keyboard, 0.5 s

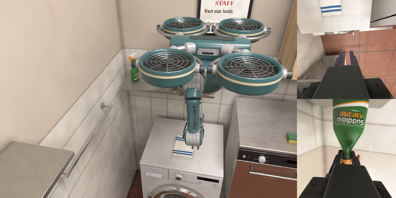R -144 762 1602, -93 4 38, -38 0 -93, 28. L 231 1060 1015, 0 100 -1, 98 0 -22, 20. Camera 2225, -3 56 83, 100 5 0

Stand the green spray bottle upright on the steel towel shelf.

R> f9 w1 x28
